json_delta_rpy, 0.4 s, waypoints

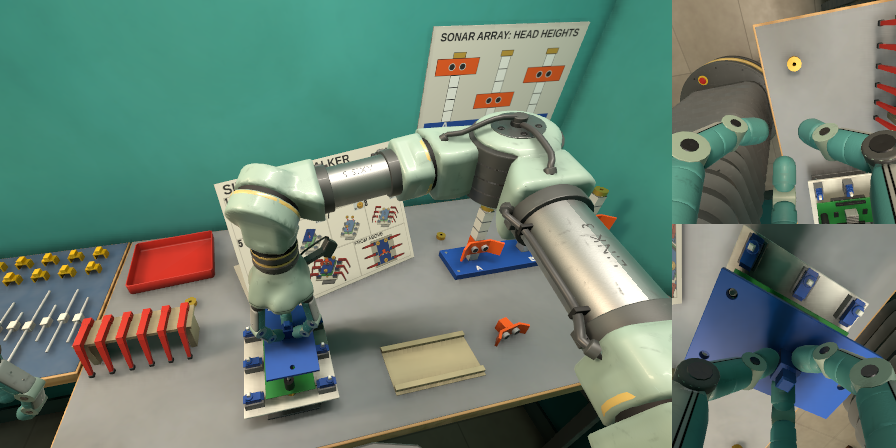R 428 -15 152, 0 -1 -100, -100 2 0, 12, tips 0 -12 146, 13 8 146, -13 7 146. L 344 295 224, 0 0 -100, 94 33 0, 26, tips 0 20 146, 18 -11 147, -18 -10 147. Base. Head -13 38. Camera 110 -17 603, 76 -18 -62, -23 -97 0

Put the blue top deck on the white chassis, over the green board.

{"right": {"position": {"x": 2.3, "y": 9.7, "z": -16.0}, "rotation": {"roll": 0.4, "pitch": -0.3, "yaw": 0.5}, "grip": 0.01, "thumb": {"thumb_x": 0.0, "thumb_y": 12.0, "thumb_z": -6.3}, "index": {"index_x": -17.9, "index_y": -10.1, "index_z": -10.8}, "middle": {"middle_x": 17.8, "middle_y": -9.8, "middle_z": -11.5}}, "left": {"position": {"x": -0.6, "y": -1.6, "z": 0.6}, "rotation": {"roll": 0.1, "pitch": 0.0, "yaw": 0.0}, "thumb": {"thumb_x": 0.0, "thumb_y": -0.3, "thumb_z": 0.0}, "index": {"index_x": -0.5, "index_y": 0.2, "index_z": 0.0}, "middle": {"middle_x": 0.7, "middle_y": 0.5, "middle_z": 0.0}}, "base": {"forward": -0.3, "left": -0.3, "turn_left": 0.0}, "head": {"pan": -0.1, "tilt": 0.0}}
